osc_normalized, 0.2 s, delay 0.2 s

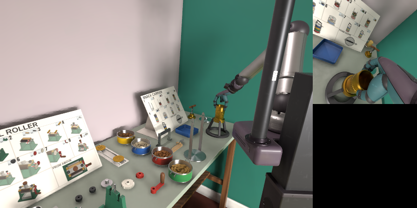R 518 120 190, -1 1 -100, 81 58 0, 49, tips 14 14 124, 24 77 125, 6 79 125, -11 43 55, -22 42 51. Base. Camera -717 520 582, 95 2 -30, 3 -100 2

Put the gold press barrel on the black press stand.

[0.000, 0.000, 0.000, -0.006, 0.009, -0.214, 0.28, 0.000, 0.000, 0.000, 0.000, 0.000, 0.000, 0.000, 0.000, 0.000, 0.000, 0.000, 0.000, 0.000, 0.000, 0.000, 0.000, 0.000, 0.000]
